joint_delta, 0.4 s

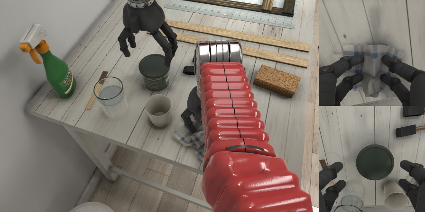R joints 104 11 -108 28 -72 88 16, 727 -217 123, 0 0 -100, -100 0 0, 97, tips 18 -57 147, 18 56 147, -18 57 147, -18 -57 147. L joints 100 -4 -108 69 -81 74 -125, 535 -100 25, 0 0 -100, -96 28 0, 30, tips 19 23 147, 18 -23 147, -18 -23 147, -18 23 147. Torso joints 333. Camera 495 198 561, 27 -50 -82, -93 -37 -8

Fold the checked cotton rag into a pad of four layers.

R500500500500500500500501t500500500i500500500m500500500r500500500 L495516498506495497448511t500505500i500495500m500495500r500506500
